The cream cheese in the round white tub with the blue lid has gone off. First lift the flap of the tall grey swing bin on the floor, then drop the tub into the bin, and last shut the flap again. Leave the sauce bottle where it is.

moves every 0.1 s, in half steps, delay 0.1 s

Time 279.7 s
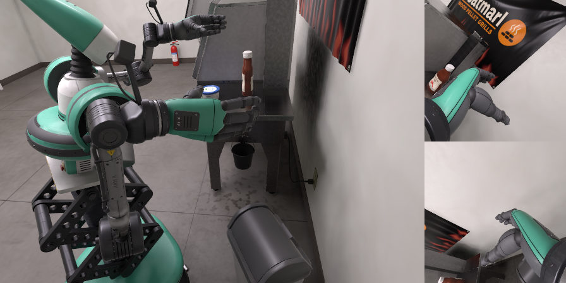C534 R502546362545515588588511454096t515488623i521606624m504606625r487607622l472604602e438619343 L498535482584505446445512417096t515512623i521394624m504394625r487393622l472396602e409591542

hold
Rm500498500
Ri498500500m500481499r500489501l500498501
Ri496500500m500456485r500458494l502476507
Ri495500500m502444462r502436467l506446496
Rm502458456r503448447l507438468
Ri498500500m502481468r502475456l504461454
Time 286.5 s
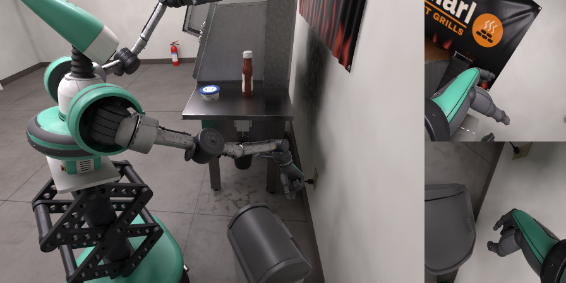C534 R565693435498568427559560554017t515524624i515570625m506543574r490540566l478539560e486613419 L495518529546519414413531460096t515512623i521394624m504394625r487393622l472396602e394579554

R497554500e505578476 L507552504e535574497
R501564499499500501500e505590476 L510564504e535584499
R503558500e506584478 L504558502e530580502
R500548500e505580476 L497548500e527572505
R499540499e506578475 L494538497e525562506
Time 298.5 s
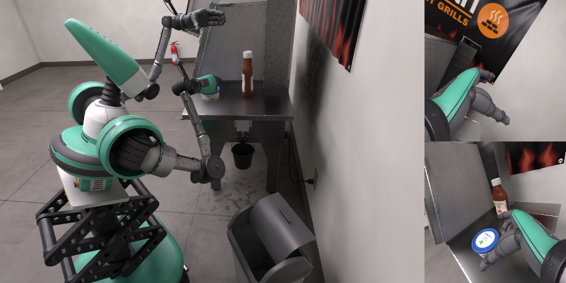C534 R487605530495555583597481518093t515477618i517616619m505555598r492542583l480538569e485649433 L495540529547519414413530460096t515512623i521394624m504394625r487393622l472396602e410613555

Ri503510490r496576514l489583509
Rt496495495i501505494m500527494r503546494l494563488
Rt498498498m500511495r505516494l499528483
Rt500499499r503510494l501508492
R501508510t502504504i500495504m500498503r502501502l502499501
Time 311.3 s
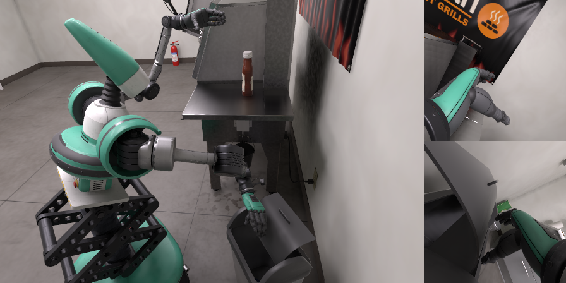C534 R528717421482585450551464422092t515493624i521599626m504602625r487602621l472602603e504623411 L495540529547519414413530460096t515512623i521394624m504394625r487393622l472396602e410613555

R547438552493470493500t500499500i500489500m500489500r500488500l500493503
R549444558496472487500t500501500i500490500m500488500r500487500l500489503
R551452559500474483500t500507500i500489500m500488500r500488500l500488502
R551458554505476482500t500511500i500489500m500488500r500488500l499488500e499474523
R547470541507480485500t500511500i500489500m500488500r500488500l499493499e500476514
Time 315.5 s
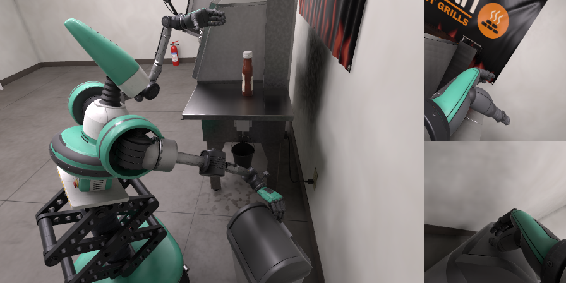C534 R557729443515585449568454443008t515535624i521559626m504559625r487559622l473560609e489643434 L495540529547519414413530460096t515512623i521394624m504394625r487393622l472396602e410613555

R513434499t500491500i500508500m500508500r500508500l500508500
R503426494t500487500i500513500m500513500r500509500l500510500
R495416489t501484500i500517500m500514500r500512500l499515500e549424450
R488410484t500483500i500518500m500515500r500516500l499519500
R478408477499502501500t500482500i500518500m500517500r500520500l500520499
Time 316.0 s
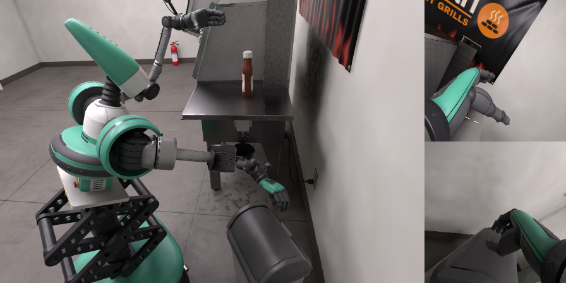C534 R558713442515585449568454443033t515523624i521571626m504571625r487569622l473571609e500630425 L495540529546519414413530460096t515512623i521394624m504394625r487393622l472396602e410613555

R468410472t500481500i500518500m500519500r500517501l501517497
R458418468t500482500i500517500m500520500r500517500l500514495
R450424465t500486500i500513500m500515500r500513499l500510496e512446434
R444428462r500511499e506450436
R446434463l500503499e501458441
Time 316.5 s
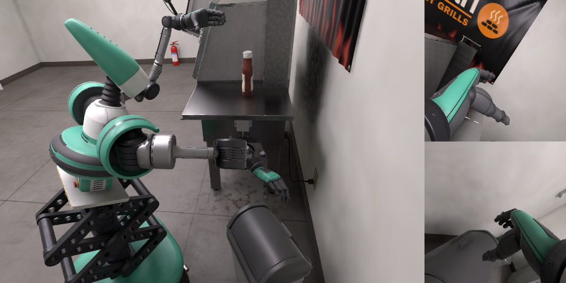C534 R550692436515585449568454443089t515495625i521599626m504598626r487596622l472598605e506613408 L495540529546519414413530460096t515512623i521394624m504394625r487393622l472396602e410613555

R464458476
R485484490
hold
hold
hold
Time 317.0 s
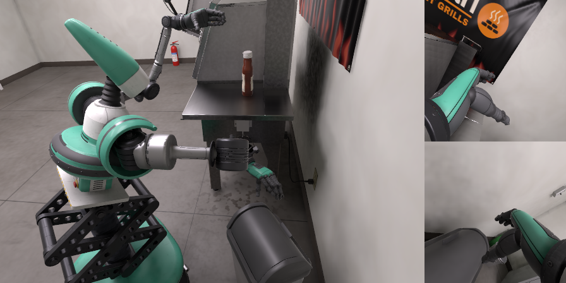C534 R542683431515584449568453443094t515492624i521601626m504601625r487602622l472601604e506608399 L495540529546519414413530460096t515512623i521394624m504394625r487393622l472396602e410613555

hold
hold
hold
hold
hold
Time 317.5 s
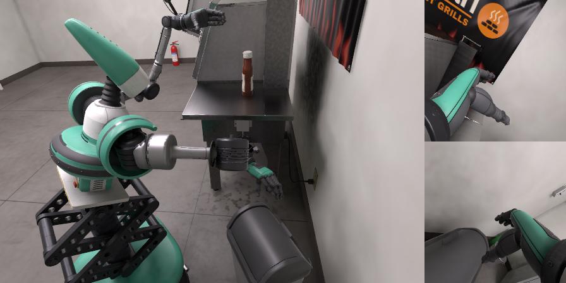C534 R542683431515584448568454443094t515492624i521601626m504601625r487602622l472601604e506608400 L495540529547519414413530460096t515512623i521394624m504394625r487393622l472396602e410613555

hold
hold
hold
hold
hold
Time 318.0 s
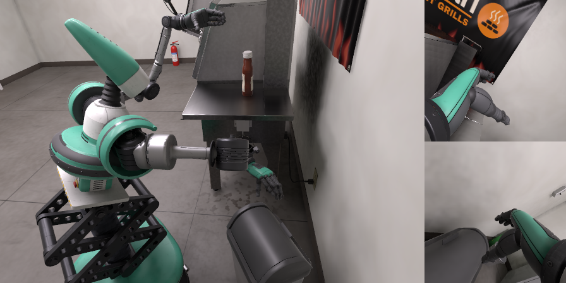C534 R542683431515584448568453443094t515492624i521601626m504601625r487602622l472601604e506608400 L495540529547519414413530460096t515512623i521394624m504394625r487393622l472396602e410613555

done
